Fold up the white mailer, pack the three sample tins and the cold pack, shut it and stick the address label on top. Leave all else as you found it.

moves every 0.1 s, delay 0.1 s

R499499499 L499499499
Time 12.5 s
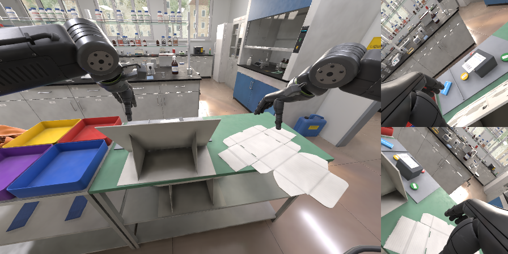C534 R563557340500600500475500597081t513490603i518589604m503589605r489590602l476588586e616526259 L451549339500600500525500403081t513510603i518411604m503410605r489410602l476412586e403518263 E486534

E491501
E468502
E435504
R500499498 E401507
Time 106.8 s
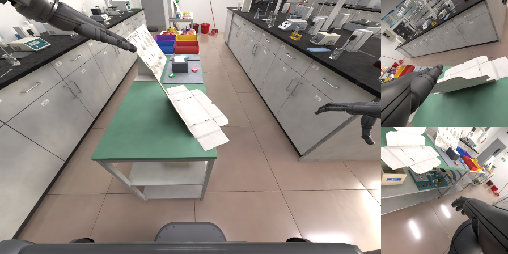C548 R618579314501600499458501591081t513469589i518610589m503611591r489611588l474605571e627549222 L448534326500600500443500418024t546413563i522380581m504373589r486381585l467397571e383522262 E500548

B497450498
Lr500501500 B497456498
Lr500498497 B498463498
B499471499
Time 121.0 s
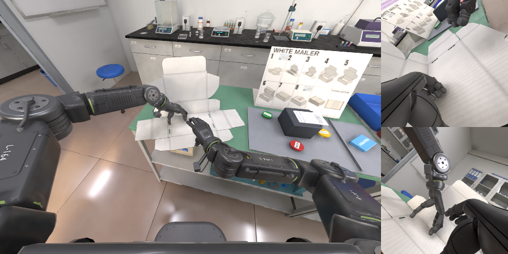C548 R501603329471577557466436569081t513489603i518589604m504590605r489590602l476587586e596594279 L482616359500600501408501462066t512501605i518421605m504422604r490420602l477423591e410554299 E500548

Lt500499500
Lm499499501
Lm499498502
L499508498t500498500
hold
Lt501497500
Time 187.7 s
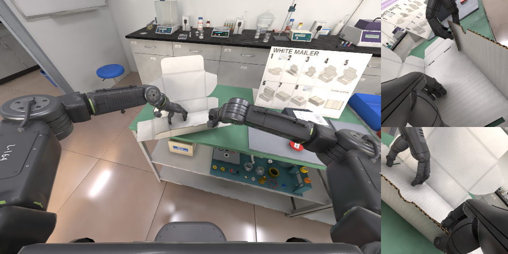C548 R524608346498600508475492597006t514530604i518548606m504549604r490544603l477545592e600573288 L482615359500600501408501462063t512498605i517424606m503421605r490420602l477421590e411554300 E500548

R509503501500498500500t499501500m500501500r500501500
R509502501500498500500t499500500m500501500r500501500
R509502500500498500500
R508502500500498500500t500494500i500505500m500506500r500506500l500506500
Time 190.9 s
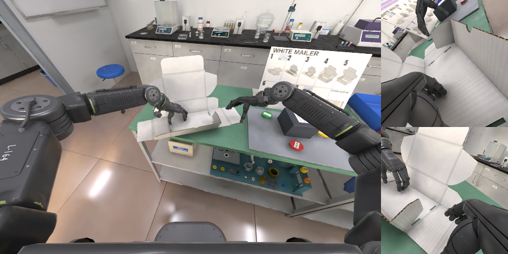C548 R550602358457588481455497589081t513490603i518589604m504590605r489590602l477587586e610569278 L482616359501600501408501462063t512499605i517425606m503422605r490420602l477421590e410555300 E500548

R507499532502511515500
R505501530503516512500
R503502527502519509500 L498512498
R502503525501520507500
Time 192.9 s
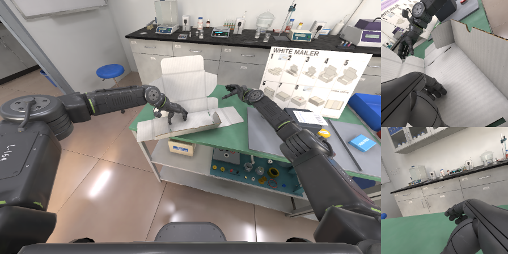C548 R546607409420547538535485592081t513490603i518589604m504590605r489590602l477587586e579584297 L482616359501600501408501462063t512499605i517424606m503421605r490420602l477421590e410554299 E500548

R484501496
hold
hold
hold
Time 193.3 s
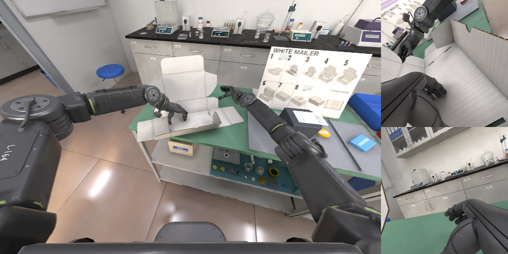C548 R541607408419544539536484592081t513490603i518589604m504590605r489590602l477587586e580585296 L482616359501600501408501462063t512499605i517424606m503421605r490420602l477421590e410555300 E500548

R499500500
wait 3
R499500499
hold
hold
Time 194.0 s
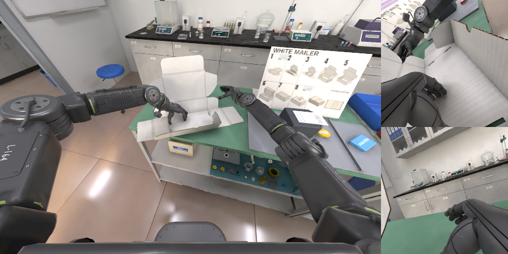C548 R541607408419544539536484592081t513490603i518589604m504590605r489590602l477587586e580585296 L482616359501600501408501462063t512498605i517424606m503421605r490420602l477421590e410555300 E500548

hold
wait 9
R499500497
R498500493
R498500487500499501500e517497493
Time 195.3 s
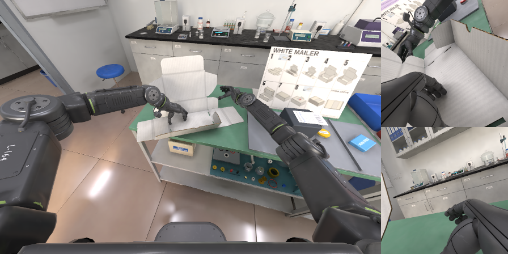C548 R541607407419544539536484592081t513490603i518589604m504590605r489590602l477587586e580585296 L482616359501600501408501462063t512499605i517424606m503421605r490420602l477421590e410555300 E500548

R498500483500498501500
R499501479500497501500
R499502478500496500500
R498501477499495500500
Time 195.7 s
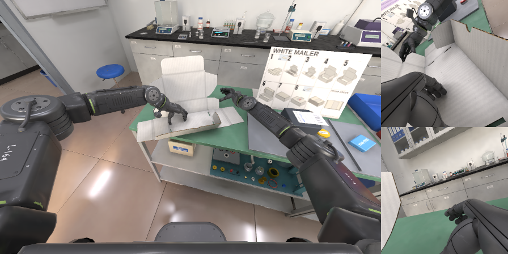C548 R540607402418543538535484592081t513490603i518589604m504590605r489590602l477587586e587584293 L482616359501600501408501462063t512499605i517424606m503421605r490420602l477421590e410555300 E500548

R495500478499494500500
R491499480498493501500
R488499483498492501500t500498499
R484499486498491502500
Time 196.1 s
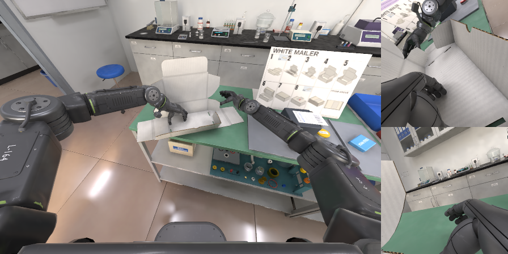C548 R538607394415543531528486595081t512491604i518589604m504590605r489590602l477587586e593584288 L482616359501600501408501462063t512499605i517424606m503421605r490420602l477421590e410555300 E500548

R482499488497490502500t500497499
R479499491497489503500
R478499493497489504500t501497499
R477499496497490504500
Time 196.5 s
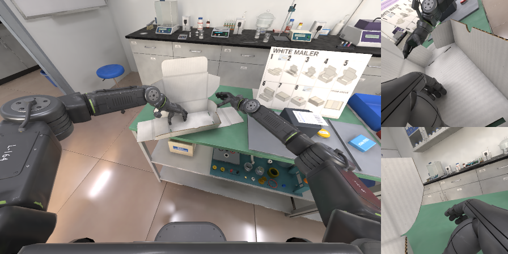C548 R532607390411542519516490598081t511490603i518589604m504590605r489590602l477587586e591587288 L482616359501600501408501462063t512499605i517424606m503421605r490420602l477421590e410555300 E500548

R477499497497491505500t502498499
R477499499496492505500
R477500501496492505500t502500500
R477501503495492504500t502501500
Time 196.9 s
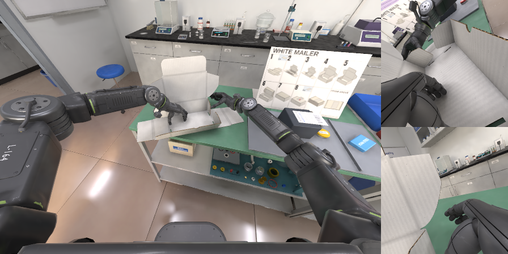C548 R525607389407537508507494600081t512488602i518589604m504590605r489590602l477587586e585589291 L482616359501600501408501462063t512499605i517424606m503421605r490420602l477421590e410555300 E500548

R478501504495492504500t502502501
R482501506496494504500t502503501
R486500506497495503500t502504501
Rt502504501
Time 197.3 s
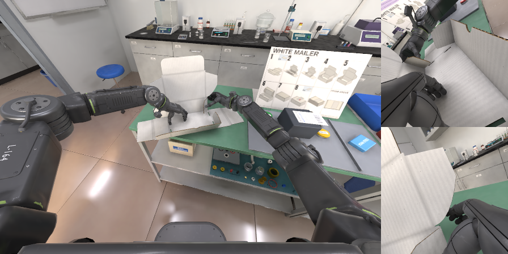C548 R519607390406533499499499600081t513491603i518589604m504590605r489590602l477587586e579589294 L482616359501600501408501462063t512499605i517424606m503421605r490420602l477421590e410555300 E500548

hold
hold
Rt501500500
R499501500
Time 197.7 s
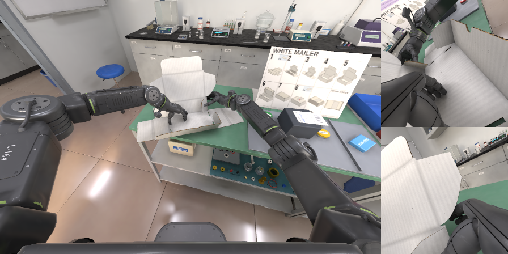C548 R517607391405532497497500600081t514493603i518589604m504590605r489590602l477587586e575588296 L482616359501600501408501462063t512499605i517424606m503421605r490420602l477421590e410555300 E500548

hold
hold
hold
hold
hold
hold
hold
hold
Rt499500500
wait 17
Rt499501500
hold
hold
hold
hold
hold
hold
R498500499t499504501i500496501m500496500r500497500l500498501
R497500498500499501500t499509503i500494502m500497500r500496500
R496500495t499507502i500492501m500493500r500494500l500495503
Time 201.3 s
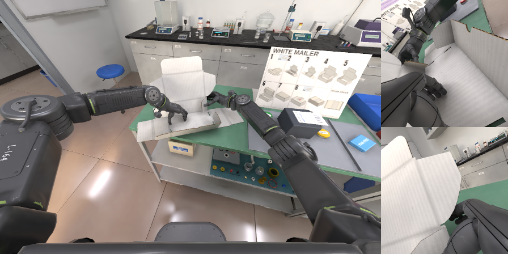C548 R517607390405532497497500600080t513495604i518587605m504588605r489588602l477586587e576589296 L482616359501600501408501462063t512499605i517424606m503421605r490420602l477421590e411555300 E500548

R495500493500498501500t500508500i500491500m500493500r500492500l500494503
R494500492t500508499i500489500m500489500r500488500l500493503
R493500492500498500500t500494499i500490500m500488500r500487500l500491503
R493500492499498500500i500488500m500488500r500487500l500491502
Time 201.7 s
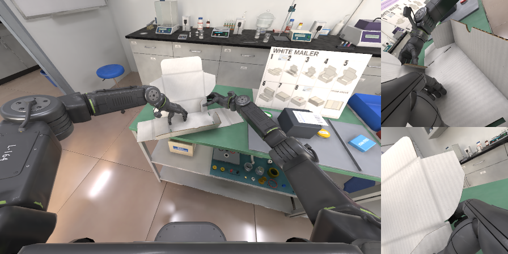C548 R516606388405532496496500600059t512504605i518575606m504577605r490576602l477579590e577590295 L482616359501600501408501462063t512499605i517424606m503421605r490420602l477421590e410555300 E500548

R493500492499498501500i500489500m500488500r500488500l500489501
R495500493i500489500m500488500r500489500l500487500
R495500495500498500500t501507501i500500499m500501500r500498500l500495500
R497500497t501510501i500502499m500504499
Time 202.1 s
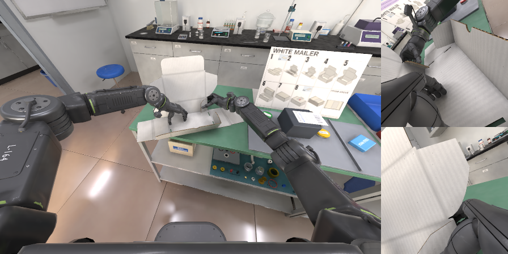C548 R514606386405531494494501600056t512495604i518563606m504564606r489563602l477566592e578590294 L482616359501600501408501462063t512499605i517424606m503421605r490420602l477421590e410555300 E500548

R497500498500499500500t501513500i500499499m500502499r500501500l500501500
Ri500497500r500497500l500497500
Rt500506500
Rt500506500i500496500m500496500r500495500l500495500
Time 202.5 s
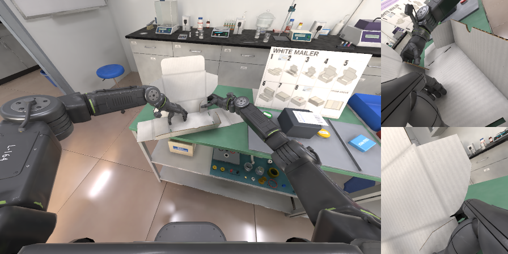C548 R514606385405530493493501600044t513507605i518562605m504565605r490562602l477563592e578591293 L482616359501600501408501462063t512499605i517424606m503421605r490420602l477421590e410555299 E500548

Ri500496500m500495500r500495500l500496500
Rt500505500i500496500l500496500
Rt500506499i500495500m500496500r500496500l500496500
Rt500507499i500495500m500496500r500496500l500495500
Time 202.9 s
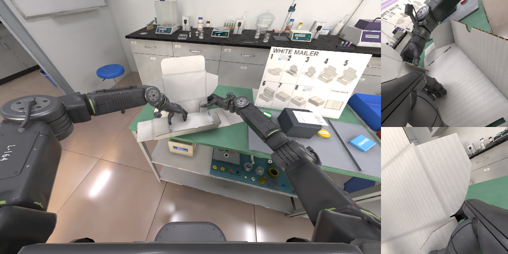C548 R514606385405530493493501600036t513510605i517558605m504561605r490556602l476558592e578591293 L482616359501600501408501462063t512499605i517424606m503421605r490420602l477421590e410555299 E500548

Rt501508499i500495499m500495500r500495500l501495500
Rt501508499i500494499m500495500r500495500l501495500
Rt501509499i500494499m500495500r500496500l500496500
Rt500509498i500493499m500495499r500496500l500496500
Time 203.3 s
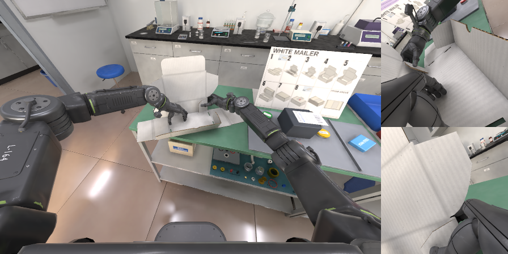C548 R514606385405530493493501600023t513518604i517551604m504555605r490551602l477552592e578591293 L482616359501600501408501462063t512499605i517424606m503421605r490420602l477421590e410555300 E500548

Rt500509498i500493499m500495499r500496500l500497500
Rt499505499m500496500r500496500l500496500
Ri500494499m500497500r500497500
Rt500503500i500494499m500497500r500497500l500497500
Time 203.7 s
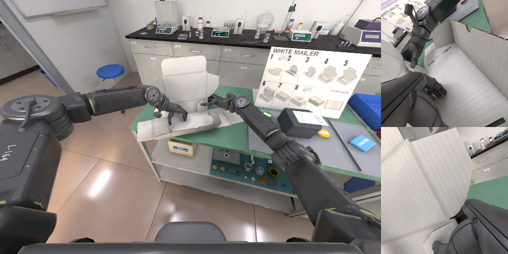C548 R514606385405530493493501600011t513524603i518547604m504549604r489546602l477547592e578591293 L482616359501600501408501462063t512499605i517424606m503421605r490420602l477421590e411555300 E500548

Rt500505500m500497500r500497500l500497500
Ri499495499m500497500r500497500l500497500
Rt500506499i499495499m500497500r500496500l500497500
Rt500505499l500497500
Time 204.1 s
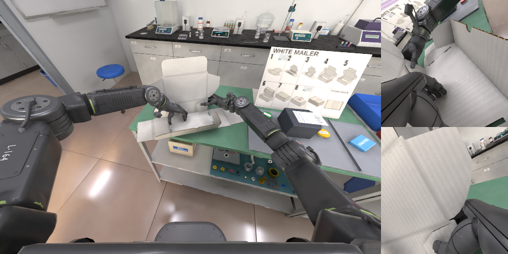C548 R514606385405531493493501600007t513525604i517544605m504546604r489542602l476544592e578591294 L482616359501600501408501462063t512499605i517424606m503421605r490420602l477421590e411555300 E500548

R501501501t500502499i500497499m500499500r500499500l500499500
R503501502t500501500i500499500m500501500r500501500l500501500
R506501504500501499500t500500499i501500500m500502500r500502500l500502500
R509500505t500502500m500501500r500501500l500502500e502496502
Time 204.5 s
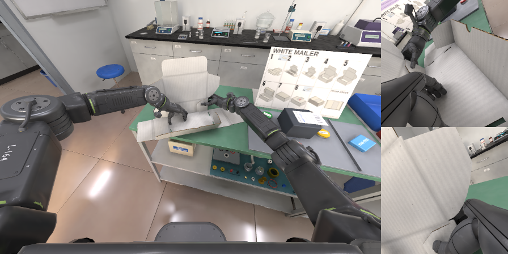C548 R514606385405531493492501600007t513525604i517544605m504544604r489541603l476542592e578591294 L482616359501600501408501462063t512499605i517424606m503421605r490420602l477421590e411555300 E500548

R511500506501502499500t500501500m500501500
R512500506t500501500i500499499
R512500506t500495500i500505499m500506500r500506500l500505500
R512500506500501499500t500491500i499513499m500512501r500512500l500511500
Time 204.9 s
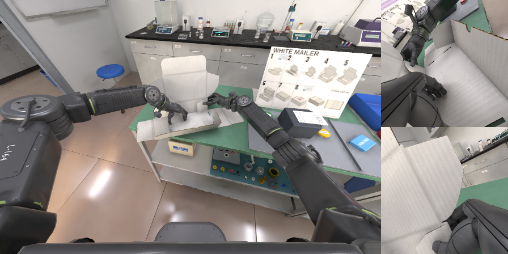C548 R518606387405532495494500600010t513524604i518546605m504546604r489543603l476544592e579589294 L482616359501600501408501462063t512499605i517424606m503421605r490420602l477421590e411554300 E500548

R513500506500502499500t500494500m500508501r500510500l500509500
R514500506500503498500t499494500i499510500m500507501r500510500l500510500
R518500507501503498500t499494500i500505501m500505500r500509500l501510500
R522499507501504497500i500505501m500507500l500509500
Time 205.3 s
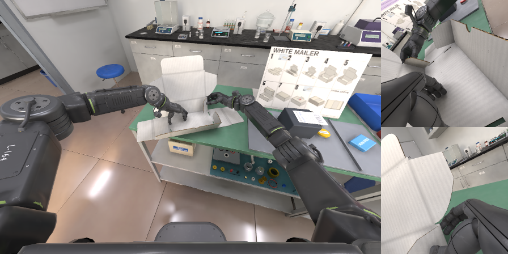C548 R522606389406533497496500600030t513515604i517559604m504557605r489556602l476557592e579588294 L482616359501600501408501462063t512499605i517424606m503421605r490420602l477421590e410554300 E500548

R525498507500505497500t500495500i500505500m500507500r500508500l500509500
R527498506500506496500t500496500i500506500m500507500r500508500l500509500
R527497505500506496500t500495500i500506500m500506500r500507500
R528497504500507496500t500495500i500505500m500506500r500506500l501507500
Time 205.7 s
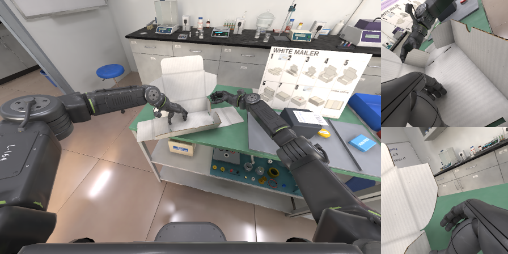C548 R530605391407536501501499600042t512510604i517564605m504564605r489565603l476567592e582587294 L482616359501600501408501462063t512499605i517424606m503421605r490420602l477421590e410554300 E500548

R525497503499506496500t500495500i500505500m500505500r500505500e517492495
R521497501499506497500t500491500i500509500m500509500r500509500l500507498
R514498501t500487500i500513500m500513500r500513500l500509496
R507499500500502499500t501486499i500513500m500516500r500513499l500509496
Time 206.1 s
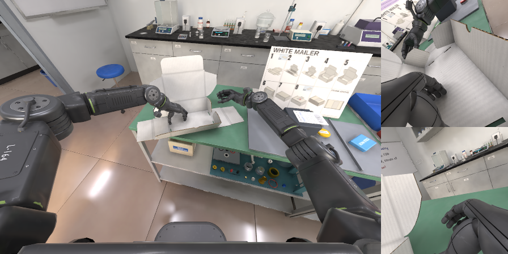C548 R539604393409540508509500600061t512501604i517574605m504574605r489575603l477576591e588584292 L482615359501600501408501462063t512499605i517424606m503421605r490420602l477421590e410554300 E500548

Ri500510500m500513500r500513499
Ri500507499r500507500l500506497
Rt500499500r500504500l499506497
Rl499506497
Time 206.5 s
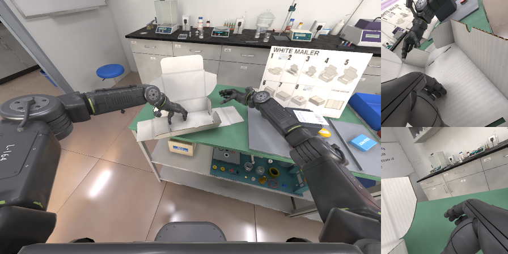C548 R540604393409541510510500599081t513489603i517588605m504589605r489589602l478583588e589584292 L482615359501600501408501462063t512499605i517424606m503421605r490420602l477421590e410554300 E500548

hold
R500499499500501498500l500501499 L498509498
R502496494499502496500 L498502498
R506492487498503491500t500501501i500498501r500499500l500499501 L498492499
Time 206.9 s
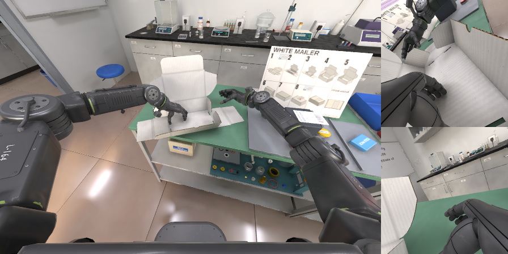C548 R540604392410541510511499599081t513489603i517589604m504589605r489590602l477587586e590583291 L482615359501600500408501462063t512498605i517424606m503421605r490420602l477421590e410554299 E500548

R509486478496505486500t500506502i500496501m500498500 L498477499
R512481470496506482500t500503501i500498501m500497500r500497500l500498501 L499463499500498500500
R512478464496505480500t500507502i500496501 L498455497500495500500t500501500i500499500e495475496
R511479464497503480500t500501500i500499500m500499500r500499500l500501499 L495457496500490500500t500502500i500498500m500499500r500499500l500498499
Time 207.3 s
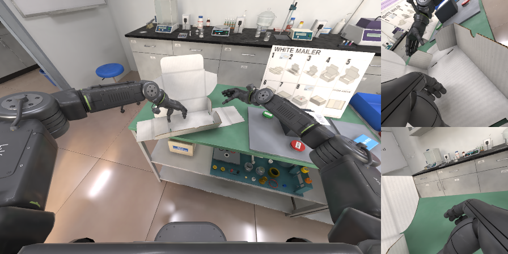C548 R543600386416553513516501599081t513493604i517586605m504588605r489588602l477586587e600576285 L482609358500600500408500462064t512499605i517422606m503422605r490420602l477421590e409551297 E500548

R506481468498499479500t500502500m500499500r500498500l500499501 L492463494500485500500t500503500m500498500
R500484473499495480500t500508501i500497501m500497500 L488471492500482500500t500503500i500497500m500497500r500498500l499496499e488471488
R495485478501489482500t500499500i500499500l500499501 L485477489500480500500
R493487483503485485500t500505500i500497500m500499500r500498500l500498501 L482483484500480500500t500503500i500496500m500496500r500497500l499496498
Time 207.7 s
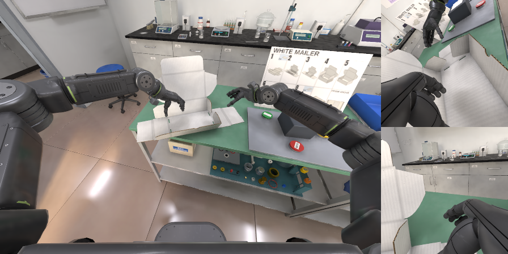C548 R546595375433573512516499599072t513499605i517583606m504585605r489585602l477585587e609565280 L479596356500600500416500446070t512502605i517419606m503419605r490419602l477420590e404540294 E500548

R491489487504482488500t500497499i500502499m500499500r500499500l500499500 L477489477500482500500m500497500l500497499
R491491490505480490500t499500500i500501500m500499500r500498500l500498501 L473494471499485500500t500504500i500497500m500496500r500496500l500497499
R490492492505479491500t500497499i500501500m500498500 L472497466499488500500m500498500
R489493493505479492500t500499500m499500500l500501500e493497508 L473498464499491500500t500503499i500498499m500497500r500496500l500498499
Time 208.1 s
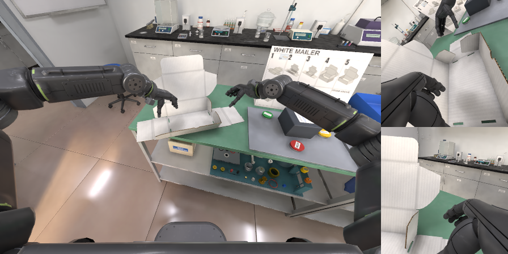C548 R544592371441581504498494600073t513498605i517583606m504584605r489584602l477583588e609563281 L473592350500600501427500432077t512505605i517415606m503416605r490416602l476416588e398535288 E500548

R488494494505479493500t500507501i500496501m500498500l500499500 L475498462500492500500
R489495494505479494500t500500499i500499500r500499500l500499501 L478499460500493500500t501503499i500497499m500497500r500497500l500498499
R489496494505479495500t500505500i500498500 L480499458499493500500l500498499
R488496494505479495500t500496499i500503499m500499500 L484500456499493500500t500502499i500495498m500498500r500498500e479502471
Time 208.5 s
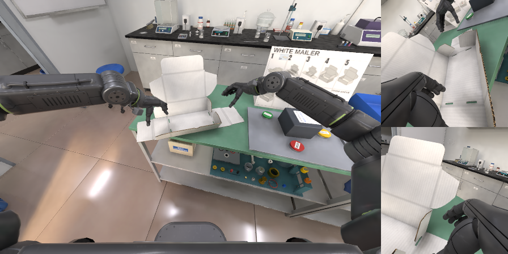C548 R541590369450586494470489595068t513500605i517581606m504582605r489582602l477582589e606563284 L463592337501600501436501424081t513509604i517415606m503412605r489411602l476414587e386535275 E500548

R488496495505480495500t500498500i500500499r500499500 L489500455499491501500
R487496495505479494500t500498500i500501500l500499500 L495502454499490501500t500501500m500499500
R487496495506479494500t500505500i500498500m500499500r500499500 L502505455499489501500
R486496495506479495500t500500499i500499500r500499500l500502499 L506507459499489500500
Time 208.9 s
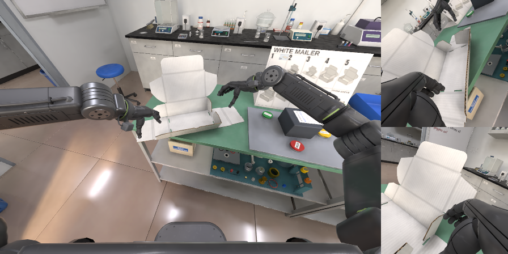C548 R537589367457590488448487584070t513499605i517582606m504581605r489581602l477581589e602563288 L460592322500600501444501417081t512511603i517414605m503411605r489410602l476413586e381536267 E500548

R485496495506479495500t500504500i500497500m500498500l500500501 L508508466499491500500
R484497495506480494500t500498500r500498500 L507507475499494500500
R483497494506480494500t500499500l500497501 L505504486
R482498493506480493500m500499500e482494514
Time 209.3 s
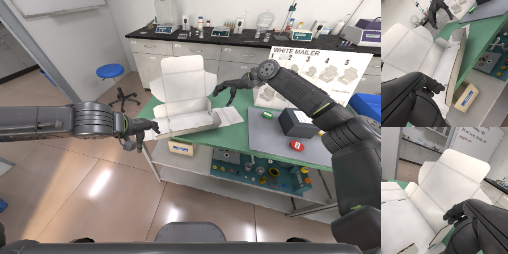C548 R532588365467593485428485568066t513501605i517579606m504579605r489580602l477580590e597563292 L462595312500600500453500412081t513511603i517414605m503411605r489410602l476413586e380537267 E500548

R481498493506480493500
R479500493507481492500 L500500498500500500500
R475504492507481492500
R473507492508481491500
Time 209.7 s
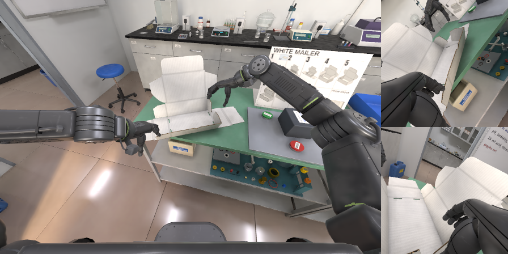C548 R526589363478597486414488549066t513500604i517579606m504579605r489579602l477577591e591562296 L463595311500600500453500412081t513511603i517414605m503411605r489410602l476413586e381537267 E500548

R472510493508481491500
R471512494509481491500
R469515495509481491500
R468519495509482492500
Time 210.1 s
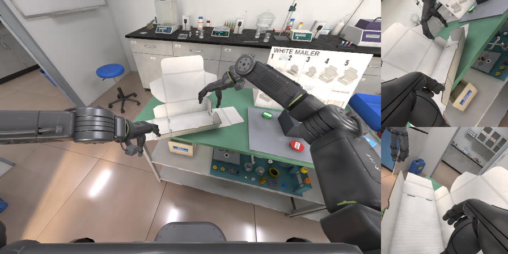C548 R517592362491599492404494528066t513500604i517579606m504579605r489579602l477577591e583562301 L463595311500600500453500412081t513511603i517414605m503411605r489410602l476413586e381537267 E500548

R469525496507482493500
R474533497506484495500e474509508
R482542498504488497500
R490544499502492499500
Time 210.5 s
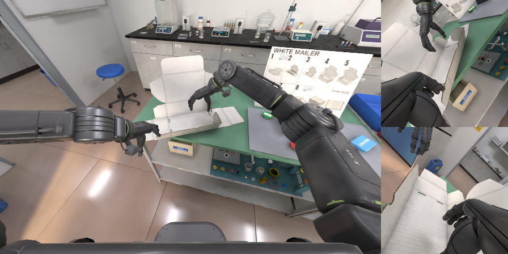C548 R507601361500600499400500508066t513500604i517579606m504579605r489579602l477577591e575565303 L463595311500600500453500412081t513511603i517414605m503411605r489410602l476413586e381537267 E500548

R496540499501495500500
R500529499
R500516499
hold
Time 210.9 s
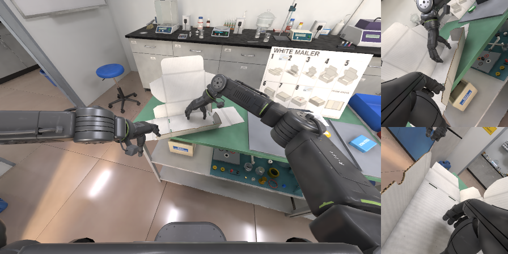C548 R506614361500600500400500502066t513500604i517579606m504579605r489579602l477577591e572571303 L463595311500600500453500412081t513511603i517414605m503411605r489410602l476413586e381537267 E500548

hold
R501500499
hold
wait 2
R501499498
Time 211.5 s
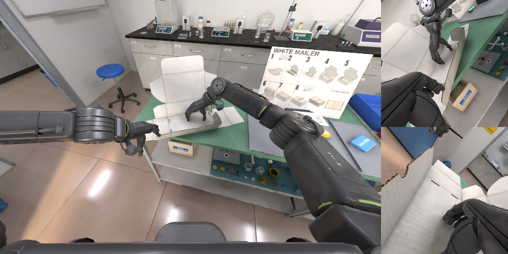C548 R506615361500600500400500502066t513500604i517579606m504579605r489579602l477577591e572571303 L463595311500600500453500412081t513511603i517414605m503411605r489410602l476413586e381537267 E500548

R502498498
hold
hold
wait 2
R500501499
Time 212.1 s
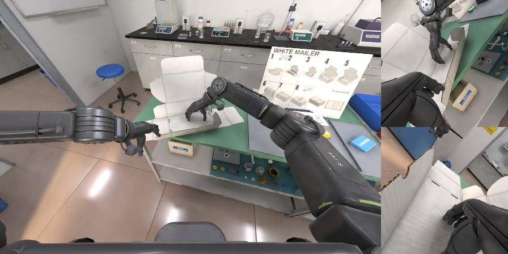C548 R506615361500600500400500502066t513500604i517579606m504579605r489579602l477577591e573571303 L463595311500600500453500412081t513511603i517414605m503411605r489410602l476413586e381537267 E500548

R500504498
R501507498
R501508499
R501509499
